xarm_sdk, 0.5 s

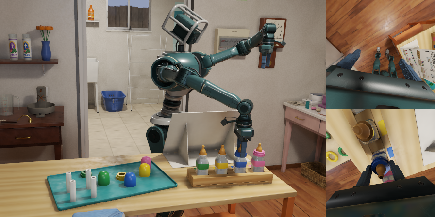R 555 -436 134, 0 0 -100, -51 86 0, 50. L 494 176 458, 0 0 -100, 0 -100 0, 110. Base. Camera 916 -1865 689, -46 86 -25, 88 48 3
right.set_servo_cartesian([554.5, -436.0, 134.1, 179.9, -0.1, -149.1])
right.set_gripper_position(390)
left.set_servo_cartesian([493.7, 176.1, 457.6, 180.0, 0.0, 0.1])
left.set_gripper_position(850)
base.move(0.0, 0.0, 0.0)

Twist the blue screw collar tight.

right.set_servo_cartesian([554.7, -435.7, 134.1, 179.9, 0.0, -152.3])
right.set_gripper_position(504)
left.set_servo_cartesian([493.9, 176.0, 457.5, 180.0, 0.0, 0.1])
base.move(-0.2, -0.1, 0.0)
